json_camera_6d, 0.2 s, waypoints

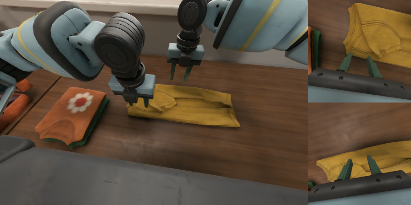R 102 -106 425, -1 60 80, 99 12 -8, 44. L -54 1 360, 1 49 87, 99 12 -8, 44. Base. Head 8 57. Camera 1115, 0 -55 -84
{"right": {"position": [0.102, -0.106, 0.425], "rotation": [0.144, -0.795, 0.590, 0.990, 0.119, -0.081], "gripper": 0.044}, "left": {"position": [-0.054, 0.001, 0.360], "rotation": [0.142, -0.863, 0.484, 0.990, 0.119, -0.078], "gripper": 0.044}, "base": [0.000, 0.000, 0.000], "head": [0.138, 0.993]}

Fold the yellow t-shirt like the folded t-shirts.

{"right": {"position": [0.071, -0.112, 0.432], "rotation": [0.144, -0.793, 0.592, 0.989, 0.123, -0.076], "gripper": 0.044}, "left": {"position": [-0.054, 0.001, 0.361], "rotation": [0.142, -0.863, 0.484, 0.990, 0.119, -0.078], "gripper": 0.044}, "base": [0.000, 0.000, 0.000], "head": [0.135, 0.993]}
